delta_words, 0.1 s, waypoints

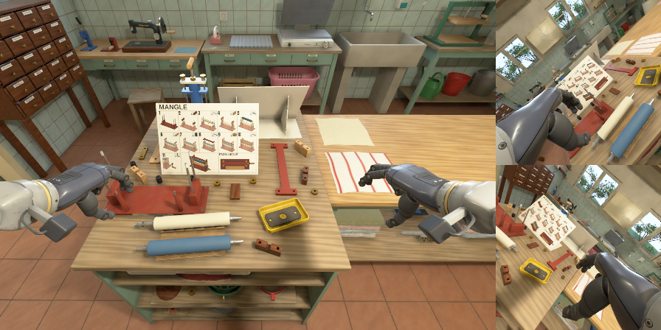R 278 388 305, -8 96 28, -28 -29 91, 80, tips 15 -1 125, 24 95 126, 6 94 126, -10 40 66, -21 39 60. L -277 386 305, 9 96 28, -28 29 -91, 46, tips 15 -16 124, 24 -77 126, 6 -77 125, -10 -40 66, -21 -39 59. Base. Head 0 43. Camera 717, 0 68 73, 100 0 0

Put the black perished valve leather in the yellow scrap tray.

R right 2 up 4 near 4 tipaway 0 close 1t500500500i500500500m500500500r500500500l500501500 L away 1 tipaway 0t500500500i501500500m499500500r500500500l501500499 B500500500 E499500
